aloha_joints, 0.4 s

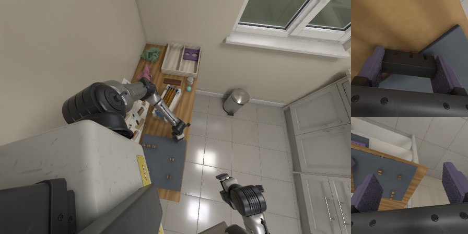R joints 49 39 -77 126 57 -96 81, 357 -130 1190, 0 0 -100, 0 -100 0, 94. L joints 19 43 -80 89 43 -50 -119, 260 226 882, -9 -15 -99, 11 -98 14, 71. Torso joints 763. Base. Head 70 69. Camera 179 52 1806, 12 34 -93, 94 -34 0
[0.332, 0.742, -1.393, 1.562, 0.751, -0.876, -2.077, 0.76, 0.856, 0.683, -1.336, 2.192, 0.990, -1.683, 1.409, 1.00, 0.763, 0.000, 0.000, 0.000, 1.223, 1.201]

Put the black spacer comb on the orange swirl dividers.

[0.365, 0.854, -1.374, 1.810, 0.749, -1.005, -1.991, 0.65, 0.856, 0.683, -1.336, 2.192, 0.990, -1.683, 1.409, 1.00, 0.763, 0.000, 0.000, 0.000, 1.223, 1.201]
